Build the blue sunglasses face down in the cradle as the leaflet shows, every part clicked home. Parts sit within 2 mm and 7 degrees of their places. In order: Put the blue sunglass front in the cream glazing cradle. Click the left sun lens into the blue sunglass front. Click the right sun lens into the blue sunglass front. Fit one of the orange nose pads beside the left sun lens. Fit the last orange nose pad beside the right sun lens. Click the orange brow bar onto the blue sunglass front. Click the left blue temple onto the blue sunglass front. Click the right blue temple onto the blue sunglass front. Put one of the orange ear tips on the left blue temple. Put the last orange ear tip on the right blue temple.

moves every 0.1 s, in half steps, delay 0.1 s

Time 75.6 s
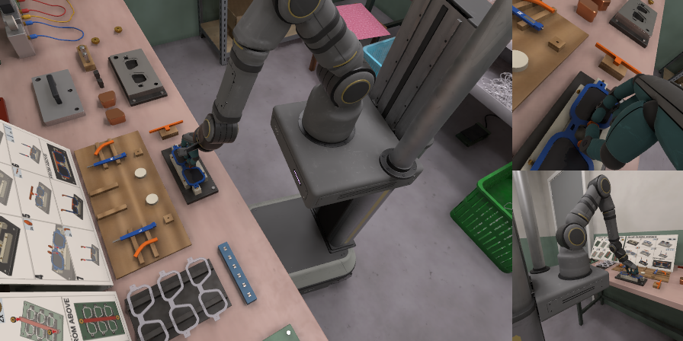C555 R469684380483596478457513589000t515529591i516546591m506537553e519564381

R498498501t500499500i499505500m500499504
Rt500499500m500499506
Rm500499507
Rt500498500i499502500m499500505
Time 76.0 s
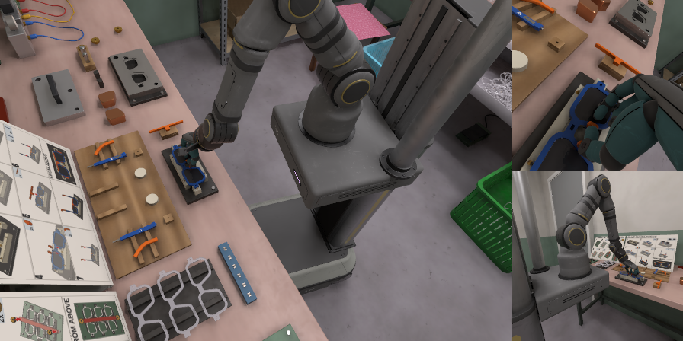C555 R469683381483596478457513589004t515527591i516551591m506536558e519564381

R500492500t500495500i499505500m499500503
R498486501
R492472509498502501500m500500501
R482466517499506503500
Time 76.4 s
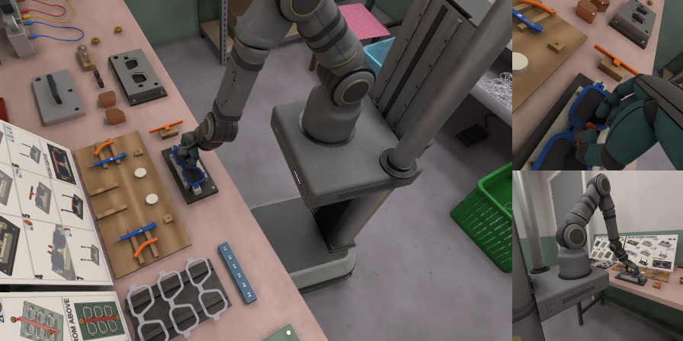C555 R469682381482596478457513589010t515523590i515556591m505536561e520563381

R478468526498518508500
R478476531499530514500
R481486531496538518500
R484490529497544520500
